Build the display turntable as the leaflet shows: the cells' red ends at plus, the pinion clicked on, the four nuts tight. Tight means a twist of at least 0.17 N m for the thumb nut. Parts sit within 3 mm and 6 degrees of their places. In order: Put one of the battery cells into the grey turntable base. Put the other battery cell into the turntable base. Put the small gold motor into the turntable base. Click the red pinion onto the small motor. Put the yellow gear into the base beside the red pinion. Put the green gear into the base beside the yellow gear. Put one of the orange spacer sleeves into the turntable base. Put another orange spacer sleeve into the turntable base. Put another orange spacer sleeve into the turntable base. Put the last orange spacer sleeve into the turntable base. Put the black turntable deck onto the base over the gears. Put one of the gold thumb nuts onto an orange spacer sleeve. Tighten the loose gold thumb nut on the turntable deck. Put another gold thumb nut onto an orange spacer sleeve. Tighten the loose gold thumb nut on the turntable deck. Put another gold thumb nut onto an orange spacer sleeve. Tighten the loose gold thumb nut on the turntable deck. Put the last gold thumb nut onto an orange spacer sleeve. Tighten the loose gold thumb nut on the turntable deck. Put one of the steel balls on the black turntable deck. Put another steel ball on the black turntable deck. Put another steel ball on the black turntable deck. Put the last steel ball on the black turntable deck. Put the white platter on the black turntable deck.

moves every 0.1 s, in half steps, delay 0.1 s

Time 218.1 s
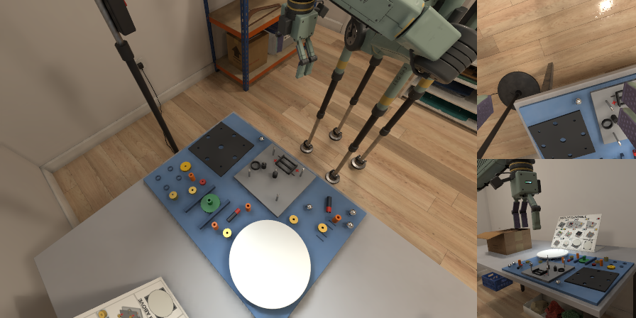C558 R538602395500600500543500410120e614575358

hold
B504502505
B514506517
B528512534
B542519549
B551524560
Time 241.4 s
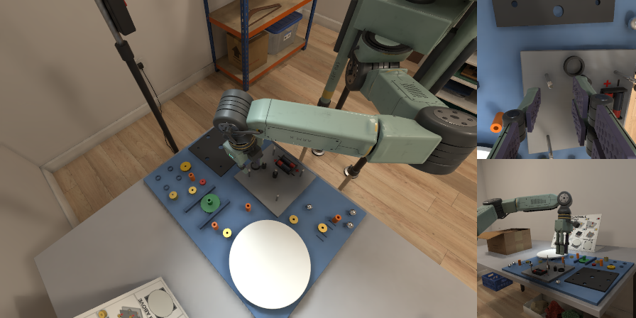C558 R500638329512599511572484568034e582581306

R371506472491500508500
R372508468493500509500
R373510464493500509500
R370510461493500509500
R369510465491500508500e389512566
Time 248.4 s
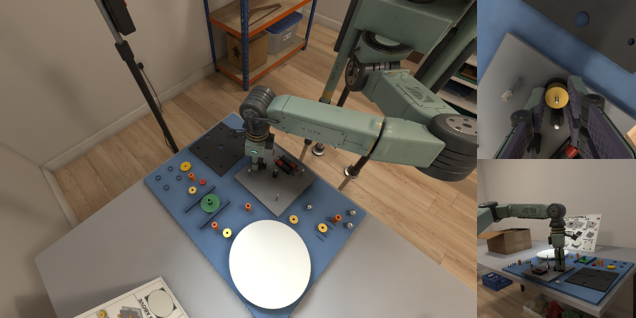C558 R512651340500600500520500598022e594583304

R500500500500500500509
hold
hold
R500492500
R498478499
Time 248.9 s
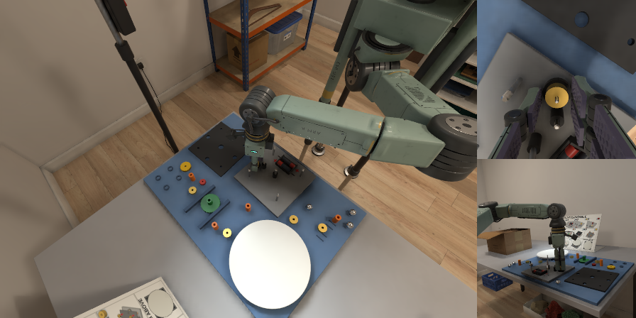C558 R512651340500600500520500598031e594583304

R495452496
R487422494500498500500
R459424491
R416460484500496500500
R387498479500496500500
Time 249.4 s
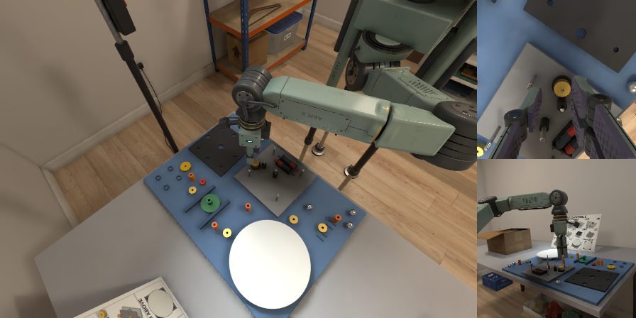C558 R503637338500600500519500598031e588577307

R374512472500494500500
R379512466
R380514461499496502500
R393534464499496502500
R423564475499496502500
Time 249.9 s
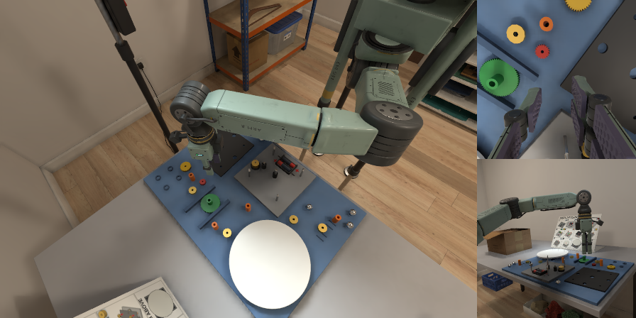C558 R473640330501600501515499599031e561583313

R456576485
R482564496498498503500
R497538500
R502518501
hold
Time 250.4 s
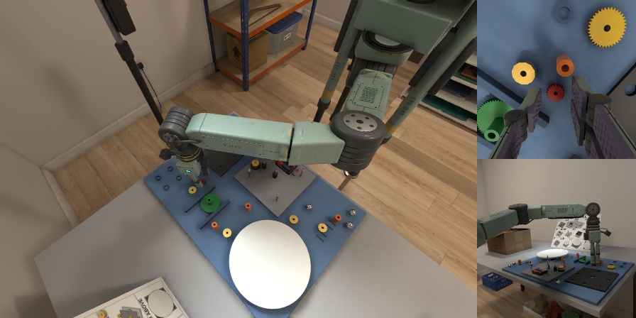C558 R467653328500600500513500599031e556589313

hold
hold
R500506500
R502514501
R502520501
R501516498
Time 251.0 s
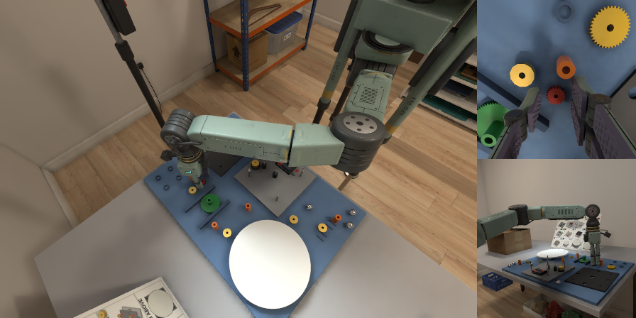C558 R467656328500600500513500599031e557590313

R501510498
hold
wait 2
R500500500500500500479
hold
hold
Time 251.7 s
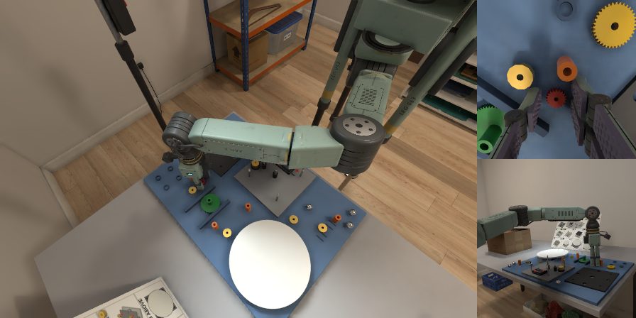C558 R467657328500600500513500599030e557591313

hold
hold
hold
R500492500
R499478502500500500492
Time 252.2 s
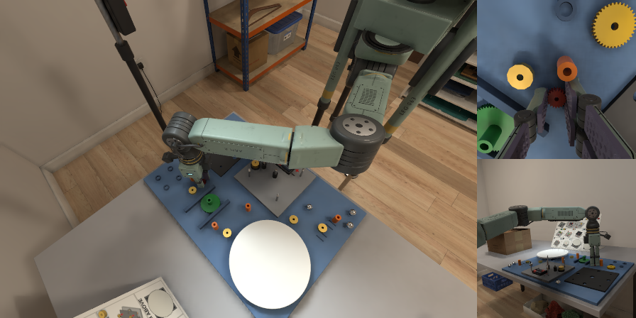C558 R467657328500600500513500599018e557591313

R502450501
R504418501
R529414505
R572438516
R607468523
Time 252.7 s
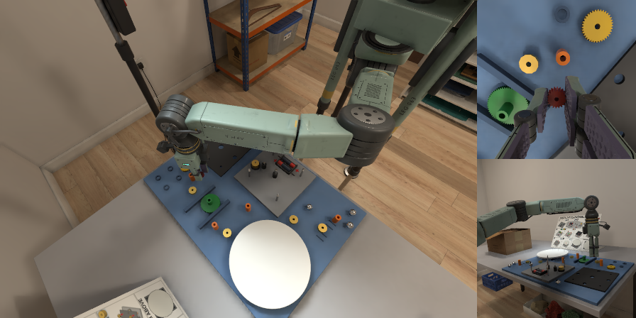C558 R471641329499600500513501599018e563582312

R622482530
R625490535
R623494538502500497500e598504476
R609508533e582534473
R583528525e560540479
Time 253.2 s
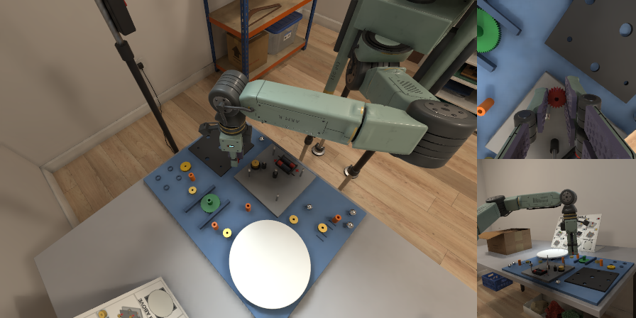C558 R502637337499600499513501599018e589580305

R553540514
R527538508
R506526502
hold
hold
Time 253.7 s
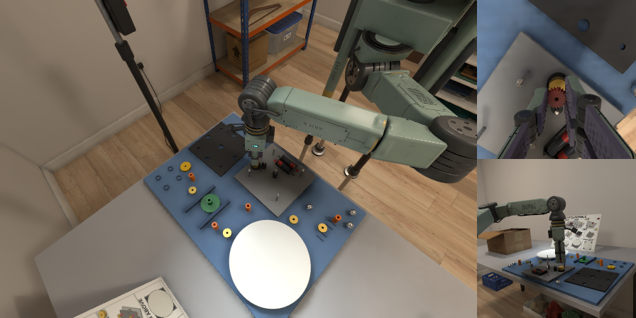C558 R511645340500600500513500599018e594585304

hold
R500504503
R501506506
R501506506
hold
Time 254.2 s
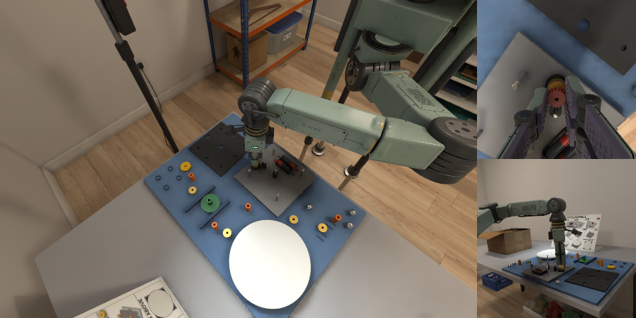C558 R511646340500600500513500599018e594585304

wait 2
R501502498
R501506498
R502508501
R502508501
R500506500
